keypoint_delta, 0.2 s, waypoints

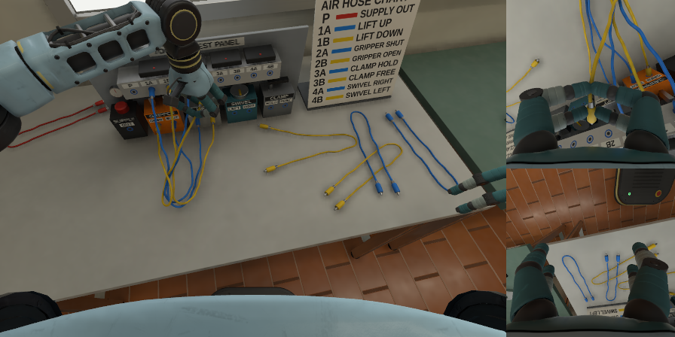R 449 424 183, 0 100 0, -100 0 0, 112, tips 19 -66 131, 19 66 131, -19 66 131, -19 -66 131. L -124 434 404, 0 100 0, -95 0 31, 0, tips 19 6 108, 19 -6 108, -19 -10 107, -19 13 107. Base. Head 0 60. Camera 615, 0 86 50, 100 0 0

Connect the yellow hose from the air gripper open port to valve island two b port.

R500500500t500500500i500500500m500500500r500500500 L510509526492499500503500514t500491493i500512489m500513490r500487491 B500500500
